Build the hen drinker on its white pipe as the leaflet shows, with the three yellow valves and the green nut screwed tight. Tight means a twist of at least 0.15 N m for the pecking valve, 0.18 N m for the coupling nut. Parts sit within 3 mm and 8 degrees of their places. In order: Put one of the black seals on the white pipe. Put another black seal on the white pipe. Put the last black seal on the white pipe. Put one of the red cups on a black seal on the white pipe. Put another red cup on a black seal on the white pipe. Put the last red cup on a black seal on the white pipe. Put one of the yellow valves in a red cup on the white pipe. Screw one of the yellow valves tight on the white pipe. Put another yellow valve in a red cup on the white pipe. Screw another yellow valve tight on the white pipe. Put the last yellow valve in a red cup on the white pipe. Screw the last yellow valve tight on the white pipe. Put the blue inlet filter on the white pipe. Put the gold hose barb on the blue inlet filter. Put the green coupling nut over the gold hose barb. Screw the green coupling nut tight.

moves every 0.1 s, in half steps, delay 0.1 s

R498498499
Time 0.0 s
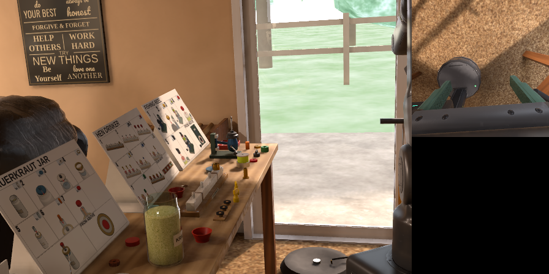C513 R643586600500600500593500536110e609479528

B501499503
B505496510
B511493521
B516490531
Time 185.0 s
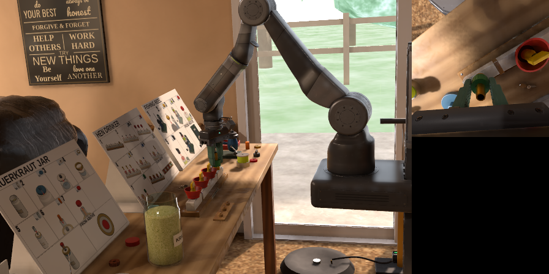C513 R500634716500600500426500433032e540500681

R500498500500608500500
R500498500500608500500
R500498500500608500500
R500498500500608500500
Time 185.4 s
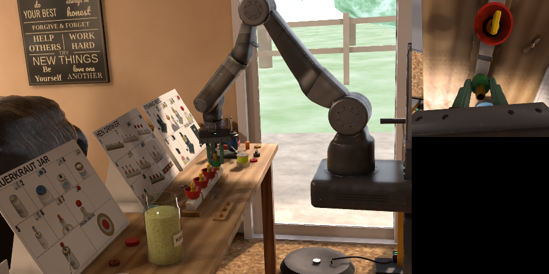C513 R499634716500600500400500508032e540500681

R500498500500608500500
R502498501500608500500
R502498501500610500500
R502498501500610500500
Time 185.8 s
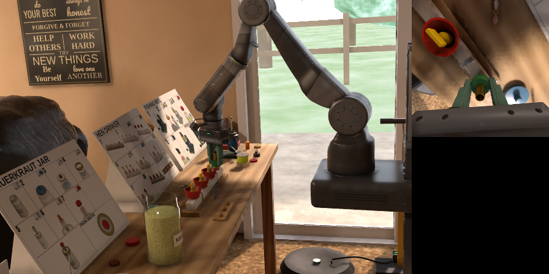C513 R499634716500600500439500579032e540500681

R502496501500608500500
R502496501500608500500
R502496501500608500500
R502496501500608500500
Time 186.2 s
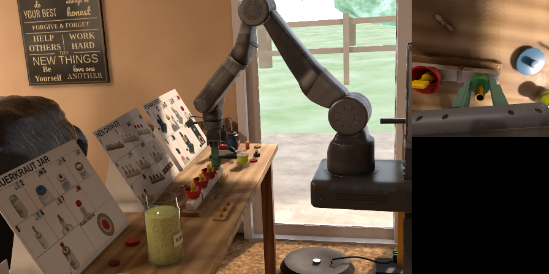C513 R499634716500600500518500598032e540500681

R502496501500608500500
R502496501500608500500
R502496501500610500500
R502496501500610500500
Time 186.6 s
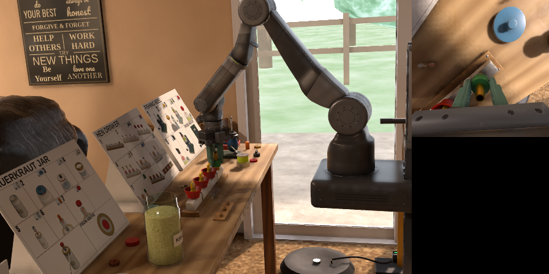C513 R499634716500600500585500553032e540500681

R502496501500608500500
R502496501500608500500
R502496501500608500500
R503496500500608500500
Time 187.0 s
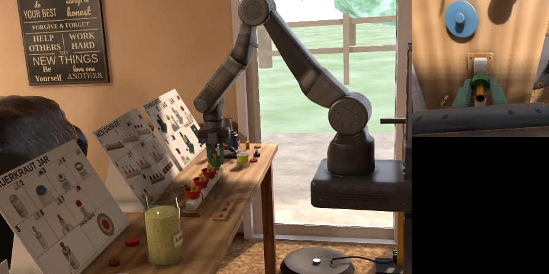C513 R499634716500600500596500473032e540500681

R503496500500608500500
R503496500500608500500
R503496500500608500500
R503496500500608500500
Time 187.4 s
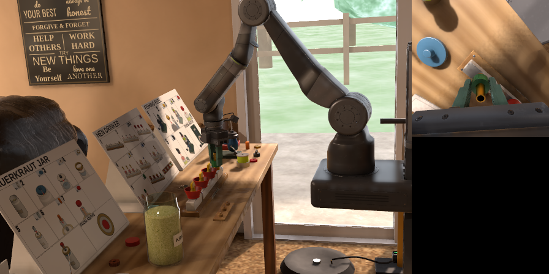C513 R500635716500600500545500411032e540500681

R501496498500602500516
R503496500500562500500
R502496501500520500500
hold
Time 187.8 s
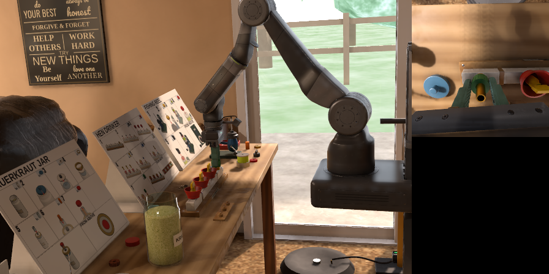C513 R500634716500600500478500402044e540500681

R501498498500494500500
R501498498500460500500
R501498498500424500500
R501500498500404500500
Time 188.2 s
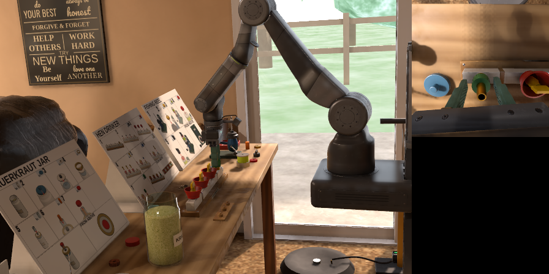C513 R500634716500600500490500401048e540500681

R503500500500396500500
R502498501500392500500
R500498500500392500500
R501500498500392500500
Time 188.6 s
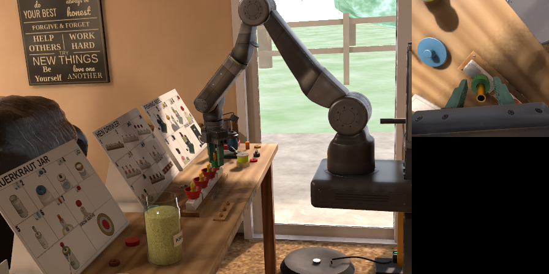C513 R500634717500600500563500422048e540500681

R501500498500392500500
R501498498500398500500
R501498498500412500500
R501498498500448500500
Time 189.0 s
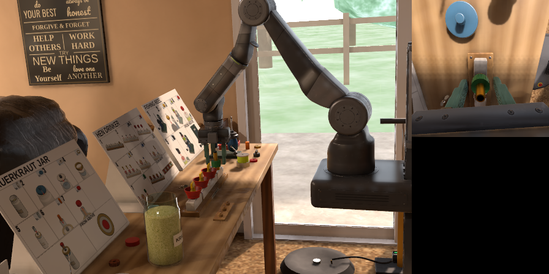C513 R499634717500600500600500492048e540500681

hold
R501500498500498500500
R503500500500500500460
R503498500500500500460
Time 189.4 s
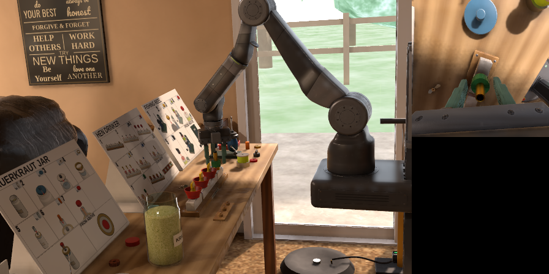C513 R499634716500600500599500515048e540500681

R501498498500500500460
hold
hold
R502498501500500500490
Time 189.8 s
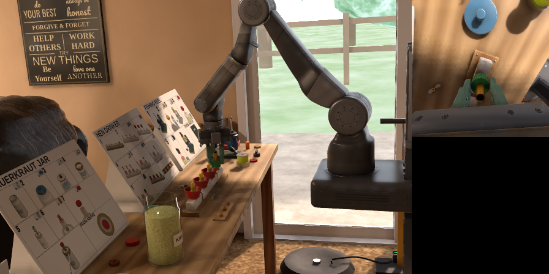C513 R499634716500600500599500515033e540500681

R502498501500506500490
R502498501500530500490
R503498500500558500500
R503498500500584500500
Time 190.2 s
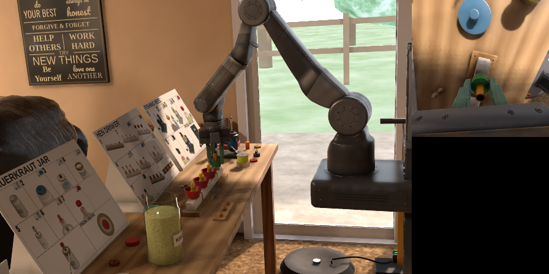C513 R499634716500600500600500499032e540500681

R503498500500602500500
R503498500500608500500
R503496500500608500500
R502498501500608500500
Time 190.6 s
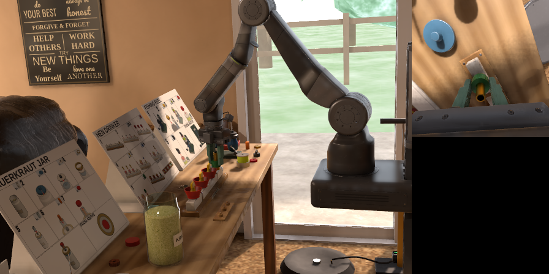C513 R499634716500600500571500430032e540500681

R503498500500606500500
R503498500500592500500
R503498500500572500500
R503498500500542500500
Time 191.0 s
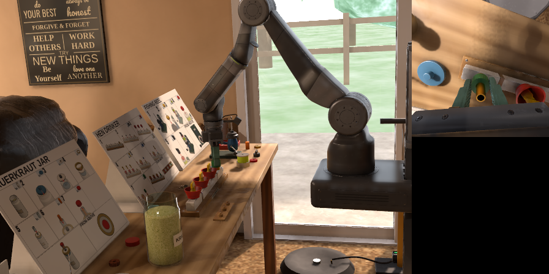C513 R500634716500600500506500400032e540500681

hold
hold
hold
R503496500500506500500
R503496500500514500500
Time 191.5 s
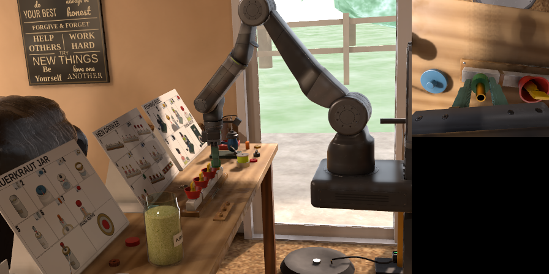C513 R500634716500600500493500400032e540500681

hold
hold
R503496500500500500500
hold
R503496500500500500500
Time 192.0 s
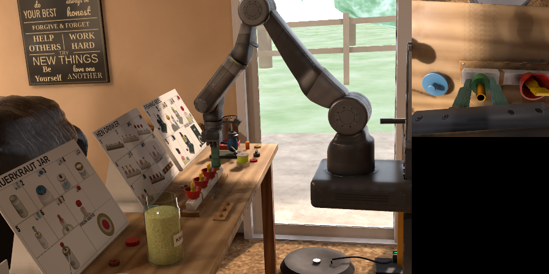C513 R500634716500600500486500401032e540500681

R503496500500506500500
R503496500500512500500
R503496500500510500500
hold
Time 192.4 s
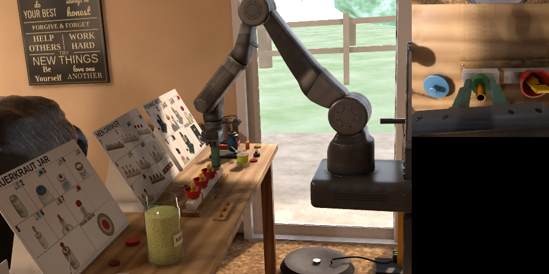C513 R500634716500600500480500402032e540500681

hold
R503496500500498500516
hold
hold
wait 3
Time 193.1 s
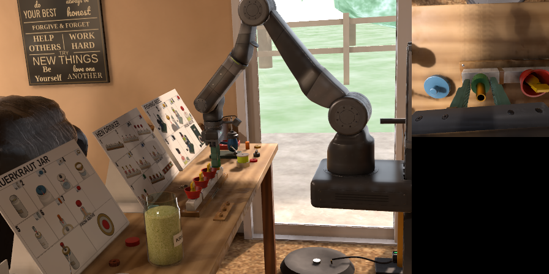C513 R500634716500600500480500402048e540500681

R500500500500494500500
R500500500500472500500
R500500500500444500500
R503498500500418500500
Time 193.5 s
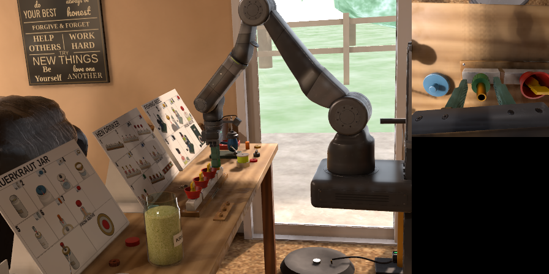C513 R500634716500600500489500401048e540500681

R503498500500404500500
R503498500500412500500
R500498500500430500500
R501498498500462500500
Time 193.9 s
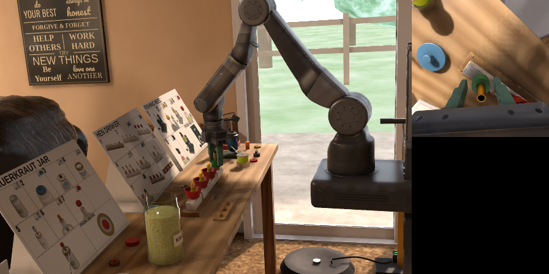C513 R500634717500600500552500414048e540500681

R501500498499488502500
hold
R501498498500500500460
R501498498500500500460
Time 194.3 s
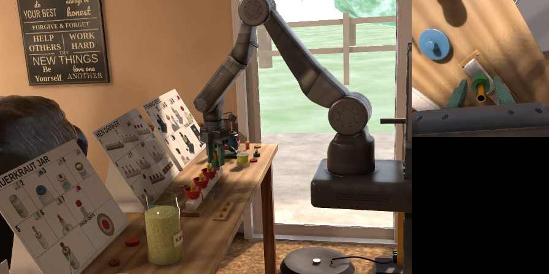C513 R499634717500600500566500425048e540500681

R501498498500500500460
R502498501500502500464
hold
hold
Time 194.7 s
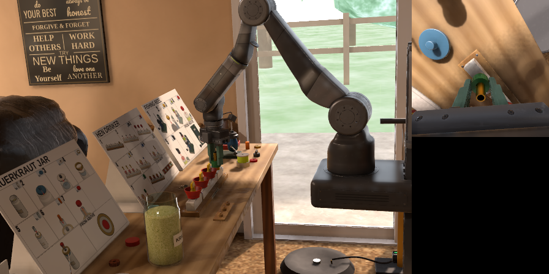C513 R499634716500600500566500425032e540500681

hold
R500498500502508501500
R500498500502514501500
hold
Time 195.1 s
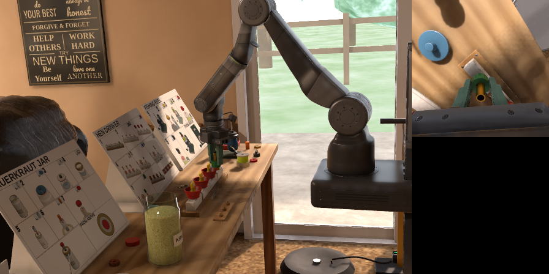C513 R499634716500600500563500422032e540500681

hold
R502498501500528500500
R503498500500552500500
R503498500500536500500
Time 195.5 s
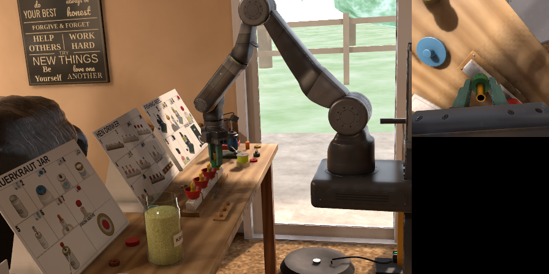C513 R500634716500600500549500413033e540500681

R500498500500514500500
hold
hold
R500500500502530501500
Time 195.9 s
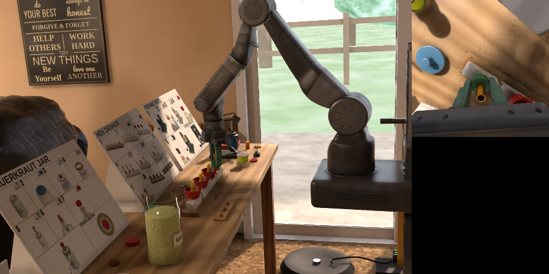C513 R500634716500600500540500408032e540500681

R500500500502556501500
R500500500500540500500
R501500498500516500500
hold
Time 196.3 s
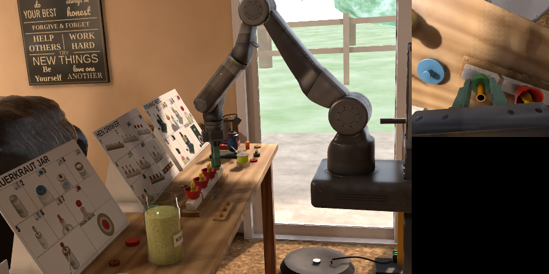C513 R500634716500600500516500401033e540500681

hold
R503500500500502500516
hold
hold
hold
